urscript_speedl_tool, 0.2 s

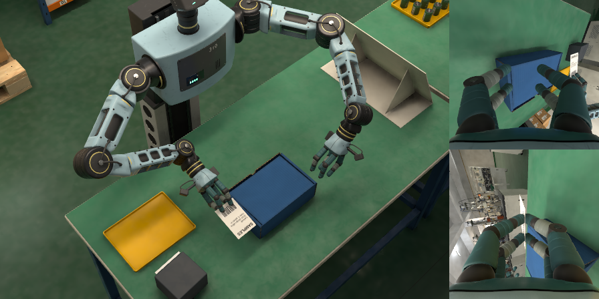R -18 1563 967, 63 38 -68, -26 93 27, 0, tips 19 -4 130, 19 5 131, -19 5 130, -19 -4 131. L 296 1546 1090, -46 79 -40, -59 -61 -53, 39, tips 18 28 131, 19 -28 131, -19 -28 132, -19 28 131. Base. Camera 2500, -1 80 61, 100 1 0

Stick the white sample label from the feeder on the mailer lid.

speedl(in_tool([-0.167, -0.005, -0.007, -0.10, -0.01, 0.00]), a=5) # right
rq_move(255) # right
set_thumb([0.000, 0.000, 0.000]) # right
set_index([0.000, 0.000, 0.000]) # right
set_middle([0.000, 0.000, 0.000]) # right
set_ring([0.000, 0.000, 0.000]) # right
speedl(in_tool([0.000, -0.002, -0.001, 0.00, 0.00, 0.00]), a=5) # left
rq_move(166) # left
set_thumb([0.000, 0.000, 0.000]) # left
set_index([0.000, 0.000, 0.000]) # left
set_middle([0.000, 0.000, 0.000]) # left
set_ring([0.000, 0.000, 0.000]) # left
set_base([0.000, 0.000, 0.00])
